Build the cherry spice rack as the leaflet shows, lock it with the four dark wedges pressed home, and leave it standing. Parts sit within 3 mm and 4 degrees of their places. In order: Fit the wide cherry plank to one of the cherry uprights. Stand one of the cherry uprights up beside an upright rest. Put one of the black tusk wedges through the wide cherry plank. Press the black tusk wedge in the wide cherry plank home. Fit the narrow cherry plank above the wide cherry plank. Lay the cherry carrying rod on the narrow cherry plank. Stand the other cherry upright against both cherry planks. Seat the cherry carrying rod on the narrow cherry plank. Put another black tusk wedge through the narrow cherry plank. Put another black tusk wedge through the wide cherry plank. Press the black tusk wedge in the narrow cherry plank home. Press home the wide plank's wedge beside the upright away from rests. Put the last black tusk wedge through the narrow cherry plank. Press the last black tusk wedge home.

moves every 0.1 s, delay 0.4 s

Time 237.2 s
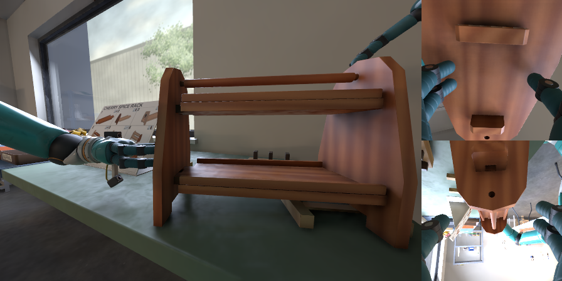C506 R577467314423564510488501401100t500441646i512558646m488558647e634454237 L475512327599500488512500599089t500553646i512448648m488448647e375469289 E514506

R505530499502500517500
R502535500502500516500
R498540501502500516500e502522504
R494544501502500517500
R492544500502500516500
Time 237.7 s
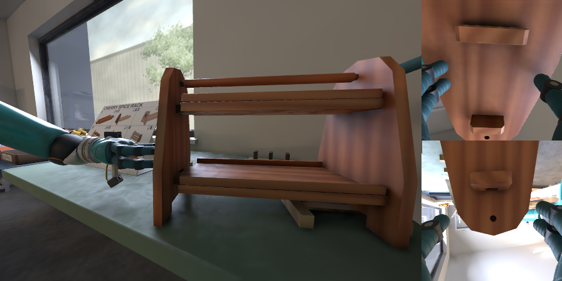C506 R580480314408536511488501401100t500441646i512558646m488558647e637462232 L475512327599500488512500599100t500559646i512442647m488442647e375469289 E514506

R491541500501500513500
R489535500501500510500
R488524501
R489514502500500501500
R493505501
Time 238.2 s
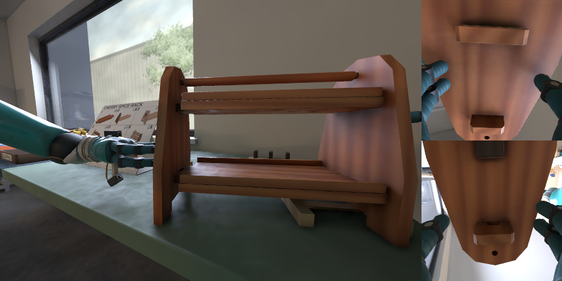C506 R578501314401507512488501401100t500441646i512558646m488558647e636477236 L475512327599500488512500599100t500559646i512442647m488442647e375469289 E514506

hold
R500500500500500500500
hold
hold
R498500500 L502500500
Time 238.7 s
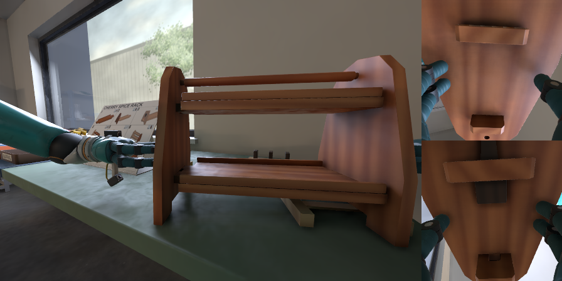C506 R573510315401500512488500401100t500441646i512558646m488558647e635483238 L475512327599500488512500599100t500559646i512442647m488442647e375469289 E514506

R497500501 L504500499
R496500501 L505500499
R496500500 L504500500
R497500500 L504500500
R498500500 L504500499
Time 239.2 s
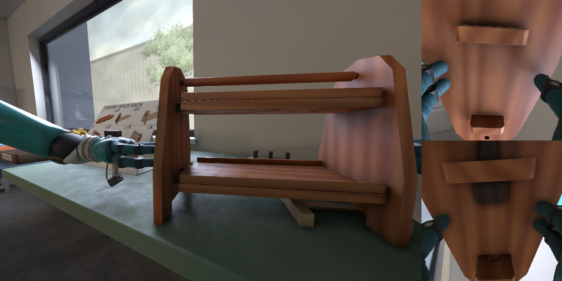C506 R572510315401500512488500401100t500441646i512558646m488558647e635483238 L475512327599500488512500599100t500559646i512442647m488442647e375469289 E514506

R497500500 L505500499
L505501499
L506500498
R497500500 L507500498
L508500498i500501501
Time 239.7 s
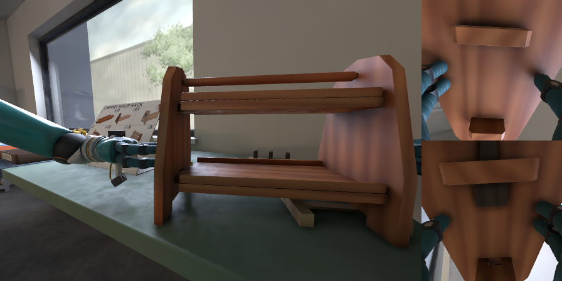C506 R571510315401500512488500401100t500441646i512558646m488558647e635483238 L477512326599500488512500599100t500559646i512442646m488442647e375470290 E514506

L508499498t500499500
R497500500 L507499498
L507500498
hold
Li500501500
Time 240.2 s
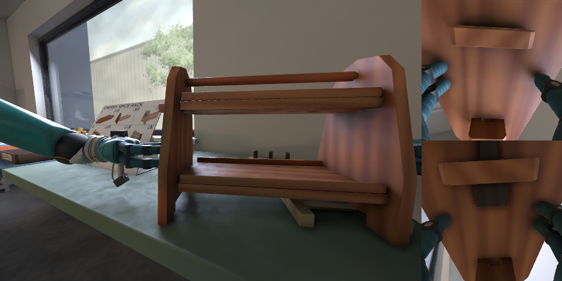C506 R571510315401500512488500401100t500441646i512558646m488558647e635483238 L479512326599500488512500599101t500560645i512441646m488442647e376470290 E514506

hold
Li500502500
Lt500498500
L503500499
Ri500499501m500501500 L504500499
R497500500t500500499 L505499499
R496500500 L506499499t500499501i500501500
L506499499t500499501
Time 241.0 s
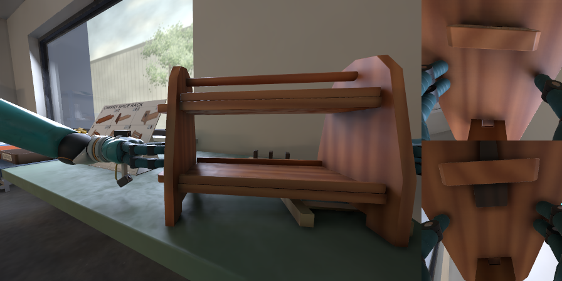C506 R571510315401500512488500401100t500441646i512558646m488558647e635483238 L481512326599500488512500599100t500559645i512442647m488442647e376471291 E514506

R495500501 L506499499m500501500
hold
Rt500500501
Ri500498500m500499500
hold
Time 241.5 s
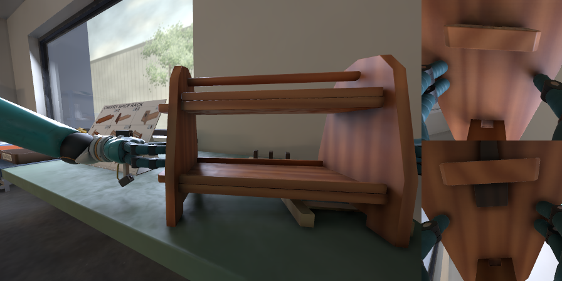C506 R571510315401500511489500401100t500441645i512559647m488559646e635483239 L482512326599500488512500599100t500559646i512442646m488441646e376472291 E514506

Li500502501
R496500500 L504499499
R498500500 L502499499m500502501
R500500500i500497500 L500499499t500501500
R502500500 L497499500t500500499
R505500499 L492500501
R507500499i500501500 L486500502i500499500m500499500
R508500499 L480500503
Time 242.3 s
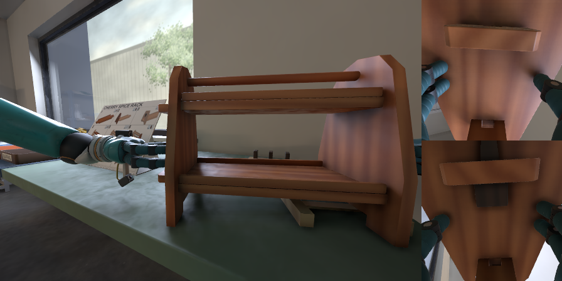C506 R571510315401500512488500401099t500441646i512557646m488558646e635483238 L481511326599500488512500599099t500559646i512443647m488442647e376471291 E514506

R508500499 L475500504t500501501
R508500499e500496501 L474500503
R507500500 L477500502
R505500500 L483500501
R503500499 L488501500
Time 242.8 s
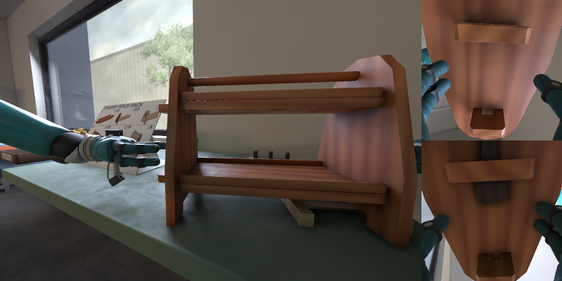C506 R575510314401500512488500401099t500441646i512557646m488558646e635483238 L473511327599500488512500599099t500559645i512443647m488442647e374468288 E514506

L494500501
R501500500 L498500501
hold
hold
B501499500
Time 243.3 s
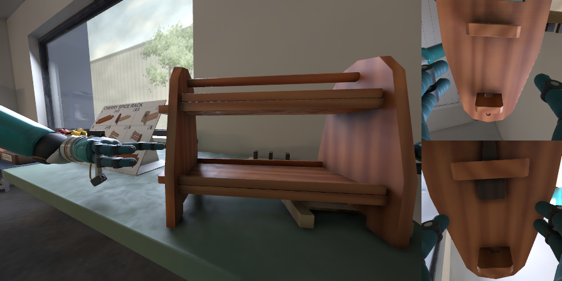C506 R577511314401500512488500401100t500441646i512557646m488558646e635482238 L464512328599500488512500599100t500560646i512442647m488442647e373466286 E514506

B509497500
B523493500
B536489500
L502502503 B540488500
B533490500
B518495500
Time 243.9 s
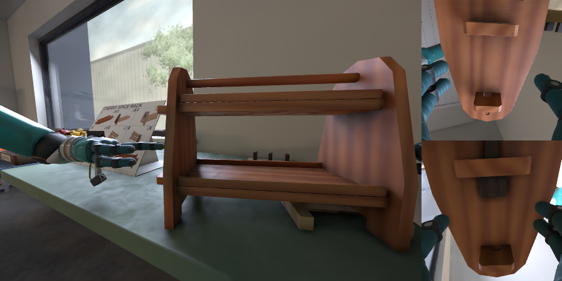C506 R578510316401500512488501401100t500441646i512557646m488558646e637482241 L466512330599500488512499599100t500560646i512442647m488442647e375466289 E514506

hold
hold
hold
hold
hold
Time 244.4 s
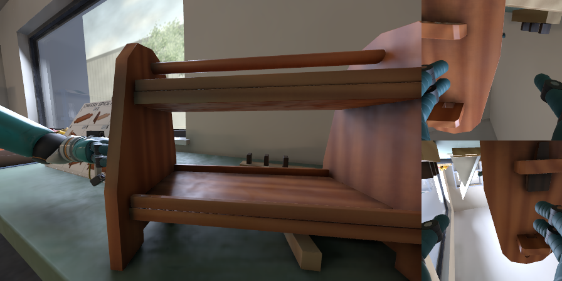C506 R572512312401500513487500401100t500441646i512557646m488558646e629483235 L459513327599500487513500599100t500560646i512442647m488442647e367467286 E514506

hold
R499500501t500502500i500498500m500498500 L500498502500499500500t500498500i500501500m500501500
R499500502t500510500i500489500m500489500 L501497505500497500500t500489500i500509500m500509500
R499501503500501499500t500512500i500487500m500487500 L501495508500496499500t500488500i500511500m500511500
R499501504t500510500i500487500m500488500 L501494511500494499500i500511500m500511500
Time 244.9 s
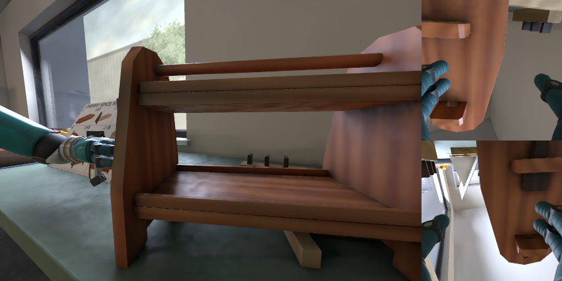C505 R578512312401500513487500401100t500441646i512557646m488558646e636483235 L465513326599500488512500599100t500560646i512442647m488442647e374467285 E514506

R498501505499502499500t500506500i500487500m500488500 L502492515500492499500t500495500i500511500m500511500
R498502507499502499500t500504500i500489500m500488500 L503490517500491498500t500496500i500511500m500511500
R498502508500502498500t500505500i500495500m500495500 L504488519500490498500t500495500i500511500m500511500
R498502509500502498500t500507500i500496500m500495500 L504488520500489498500t500493500i500505500m500505500
R497501509499502498500t500509500m500497500 L503488521501489498500t500492500i500504500m500505500
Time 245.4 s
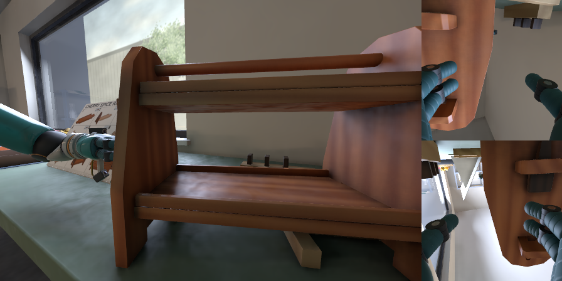C505 R577512314401501514486500401072t500453646i512542646m488543646e636483236 L466510331600499497503500600076t500548646i512455647m488455647e374466284 E514506

R497501509499502498500t500502500i500496500m500496500 L503489522501489498500t500501500i500501500m500501500
R498502509500502498500t500511498i500489498m500489498 L508490520500490499500t500494499i500508499m500508499
R498502509500503498500t500503500i500498500m500498500 L514492518499491500500t500496500i500501500m500501500
R498502509499503499500t500512498i500494499m500493499 L520496515499494502500
R498501509499502499500t500498501i500505501m500505501 L525500512499496504500t500498500i500498500m500498500
